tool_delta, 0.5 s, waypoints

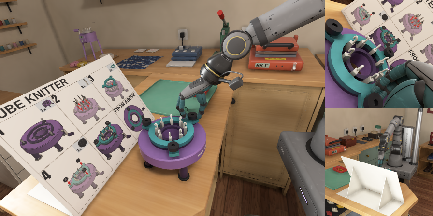R 54 304 444, 0 100 1, -99 0 11, 23, tips 13 20 105, 18 56 105, 4 56 106. Base. Camera 425, -6 52 85, 99 11 0

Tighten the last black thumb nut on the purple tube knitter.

R500500501501500544482t502523493i499487496m500493497 B500500500
